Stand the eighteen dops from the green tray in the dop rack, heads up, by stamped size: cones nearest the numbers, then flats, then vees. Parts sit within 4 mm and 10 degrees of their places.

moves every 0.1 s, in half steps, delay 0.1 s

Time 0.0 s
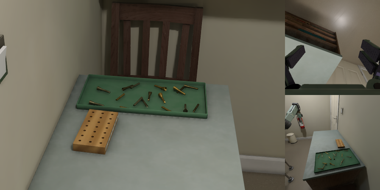C529 R606640430500600500532500405120e630620507

hold
B501499499
B505495496
B510489492
B514483488
B519478484
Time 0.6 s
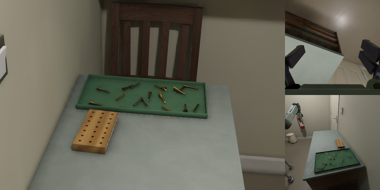C529 R601640435500600500530500405120e625620512

B523474480
B526470477
B529466475
B532463473
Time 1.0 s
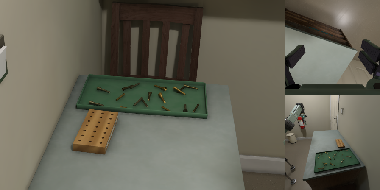C529 R584640453500600500524500403120e612620529

B534460470
B536457468
B536457468
B538456467
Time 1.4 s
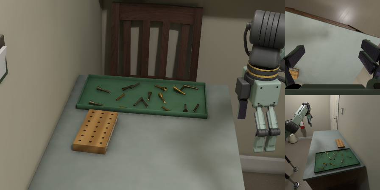C529 R562640481500600500515500401120e596620555

B537456468
B537456468
B535459470
B533461470
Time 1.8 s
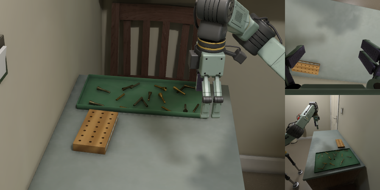C529 R540640513500600500506500400120e581620584

B531464473
B529466475
B525471478
B521476481
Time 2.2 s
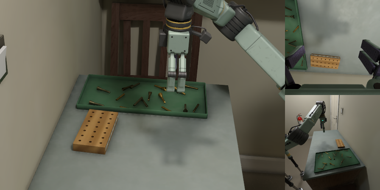C529 R525640541500600500498500400120e572620607

B517481485
B513485489
B508490493
hold
